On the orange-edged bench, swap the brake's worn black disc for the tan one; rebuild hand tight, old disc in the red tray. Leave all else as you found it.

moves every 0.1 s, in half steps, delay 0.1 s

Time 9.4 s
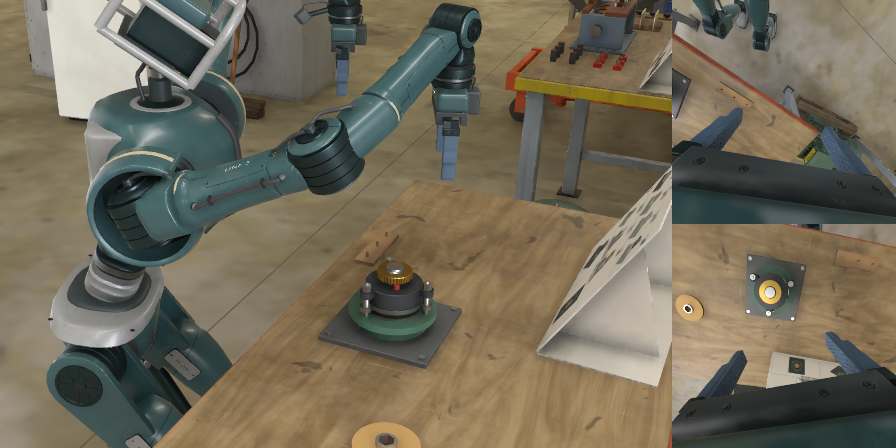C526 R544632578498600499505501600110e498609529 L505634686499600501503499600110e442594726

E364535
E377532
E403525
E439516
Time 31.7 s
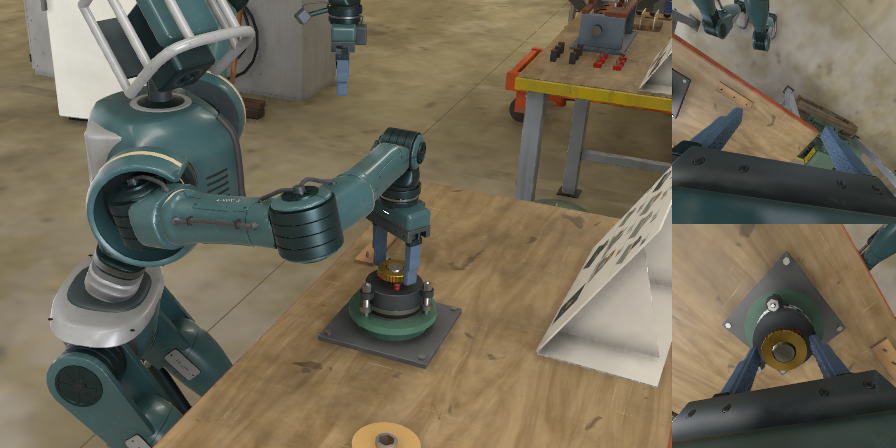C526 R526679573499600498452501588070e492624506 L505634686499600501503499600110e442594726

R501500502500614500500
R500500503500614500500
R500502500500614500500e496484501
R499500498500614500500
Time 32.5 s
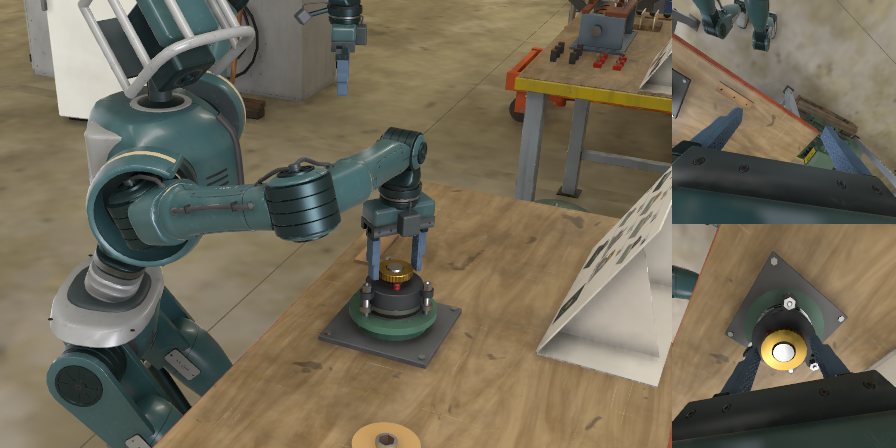C526 R527679573498600501595502531070e490617508 L505634686499600501503499600110e442594726

R500500500500614500500
R500500500500614500500e494478505
R500502500499614498500
R500502500499616498500
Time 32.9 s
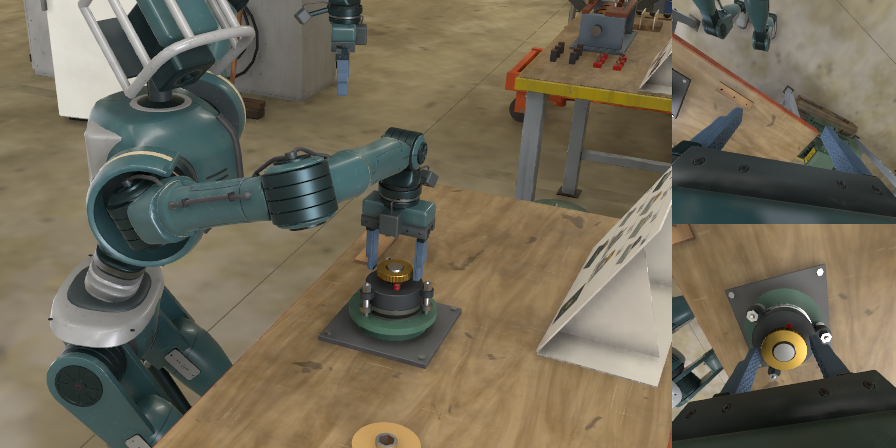C526 R527679573500600502579501439070e489612509 L505634686499600501503499600110e442594726

R500500500500616500500
R500498500500614500500e492476509
R500498500500614500500
R500498500500614500500
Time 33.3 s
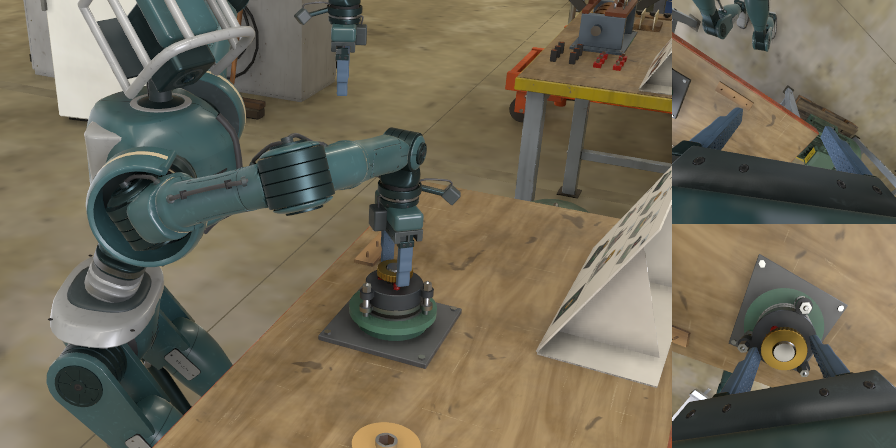C526 R527679573502600501503501400070e488608511 L505634686499600501503499600110e442594726

R500500500500614500500
R500500500500614500500e492472515
R500500500500588500500
R500500500500542500500
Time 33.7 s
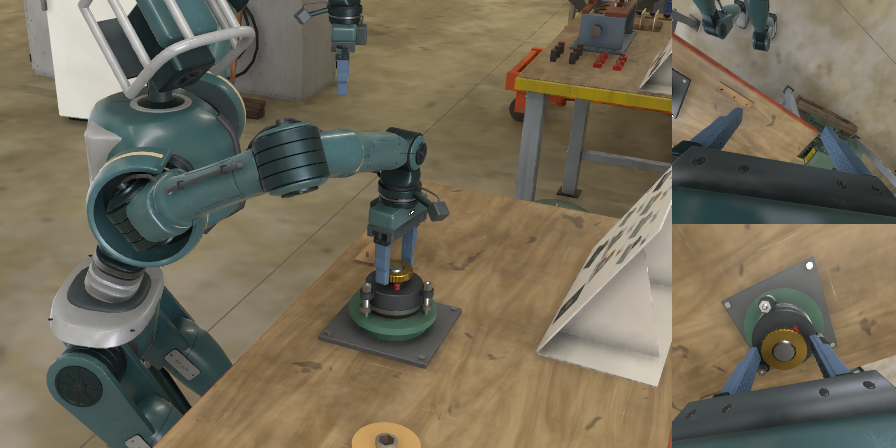C526 R526679573502600500431501428070e486603513 L505634686499600501503499600110e442594726

R500500500500510500500
hold
hold
R500500500500500500460
R500500500500500500460
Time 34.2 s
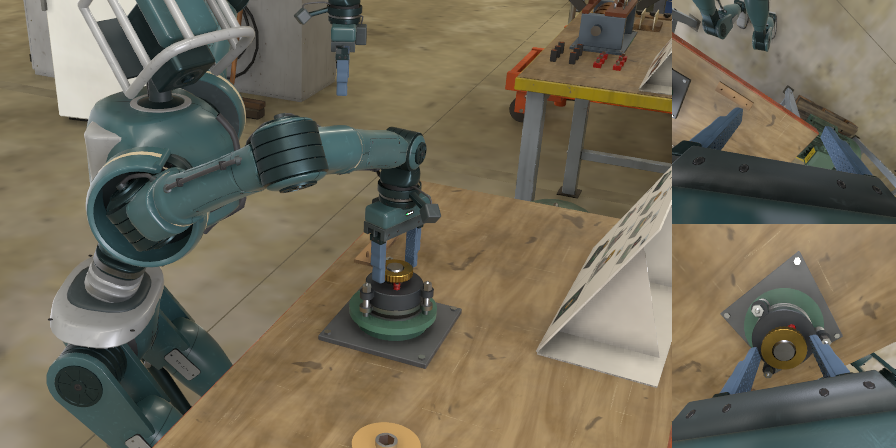C526 R526679573502600500428501431070e486603513 L505634686499600501503499600110e442594726

R500500500500500500460
R500500500500500500460
R501500502500500500490
R501500502500500500490
R501500502500476500490
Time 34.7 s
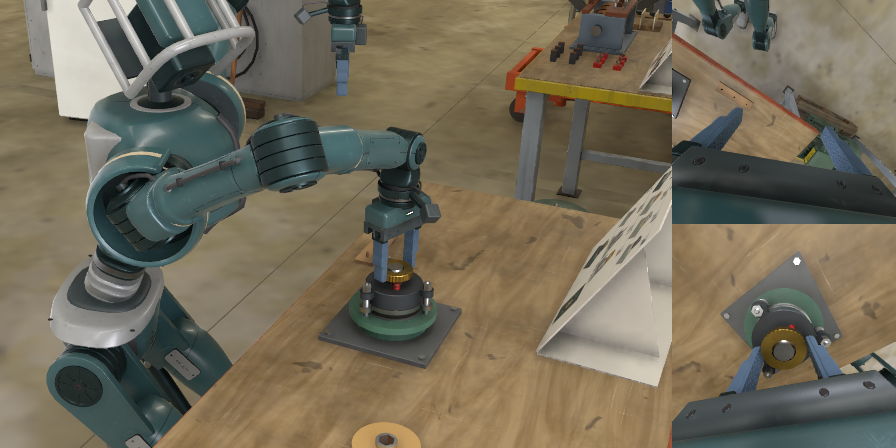C526 R526679573502600499428501431060e486603513 L505634686499600501503499600110e442594726

R501500502500432500500
R501500502500402500500
R501500502500394500500
R501500502500392500500e506518492
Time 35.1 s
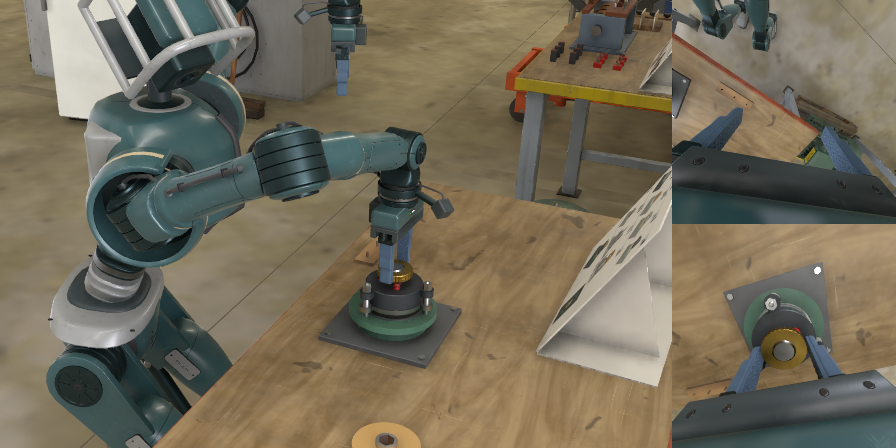C526 R526679573502600501473501404060e488607511 L505634686499600501503499600110e442594726

R501500502500392500500
R501500502500392500500
R501500502500392500500
R501500502500392500500e505514496
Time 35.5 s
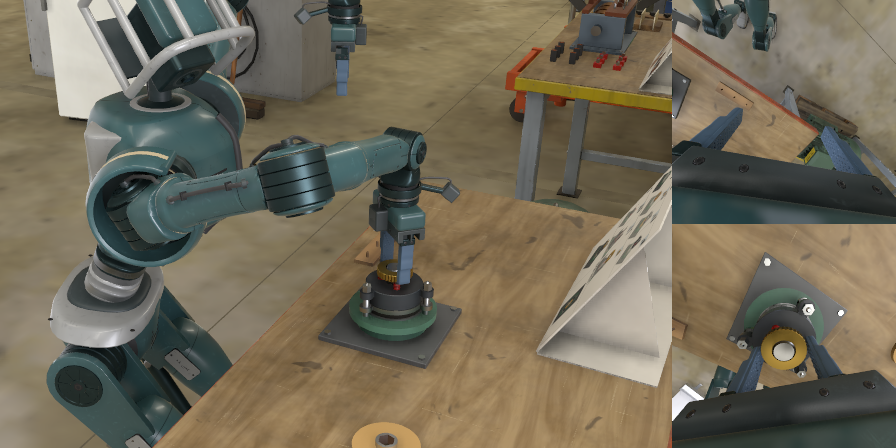C526 R527679573501600502542501409060e489610510 L505634686499600501503499600110e442594726

R501500502500392500500
R501500502500392500500
R501498502503392500500
R501498502501392502500e503514495
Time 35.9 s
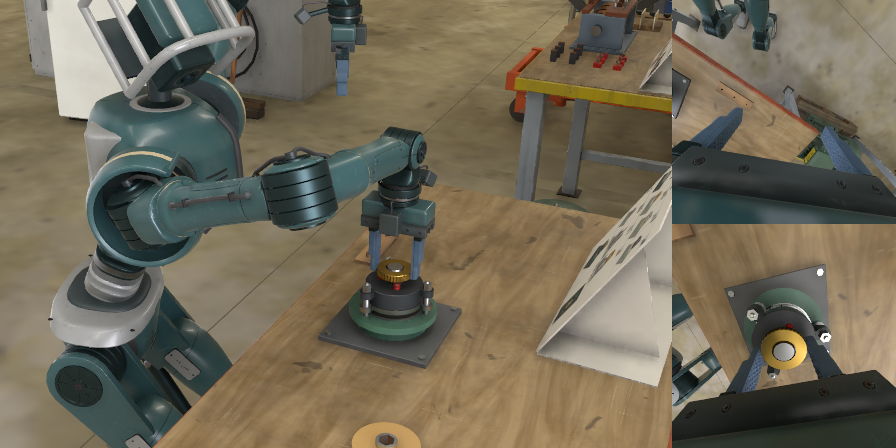C526 R527679573499600502595501468060e490614509 L505634686499600501503499600110e442594726

R501498502500392500500
R501498502500392500500
R501498502501392502500
R501498502501392502500e503512497
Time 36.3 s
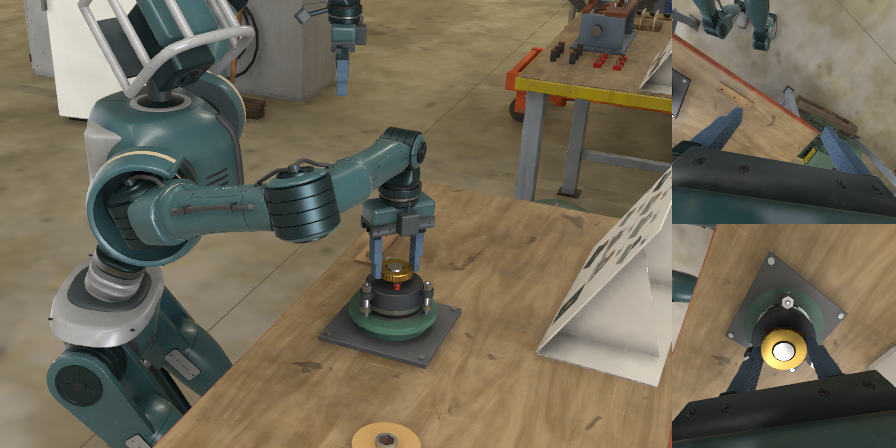C526 R527679573498600501588501547060e491618507 L505634686499600501503499600110e442594726

R501496502500392500500
R498496501500394500500
R498496501500394500500
R498496501500392500500e502508499
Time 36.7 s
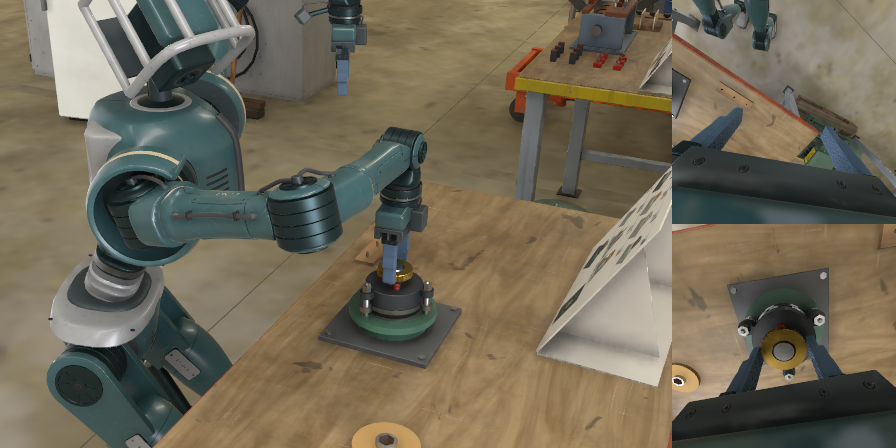C526 R527679573497600499526501597060e491621507 L505634686499600501503499600110e442594726

R500498500500394500500
R500496500500418500500
R500492500500460500500
R500492500
